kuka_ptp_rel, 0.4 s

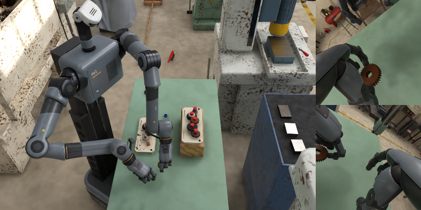R joints 18 69 -54 121 19 -52 65, 510 -222 116, 0 0 -100, 99 12 0, 43, tips 17 6 120, 27 87 121, 6 44 75, -13 40 67. L joints 110 -1 -144 86 162 17 -12, 524 -79 52, 0 0 -100, -60 80 0, 27, tips 16 -17 108, 27 -76 109, 6 -44 66, -13 -41 58. Torso joints 811. Base. Camera 1051 -772 1358, -44 56 -70, 82 57 -5

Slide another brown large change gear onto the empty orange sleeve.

R: PTP_REL {A1 -0.08, A2 0.10, A3 0.05, A4 -0.14, A5 0.10, A6 0.29, A7 -0.06}
R: GRIP(43.0)
L: PTP_REL {A1 4.88, A2 10.56, A3 2.66, A4 20.55, A5 -10.15, A6 5.87, A7 -8.04}
L: GRIP(11.8)
L: SET_middle({middle_x 0.0, middle_y -1.1, middle_z -2.0})
L: SET_ring({ring_x -0.2, ring_y -1.2, ring_z -1.4})
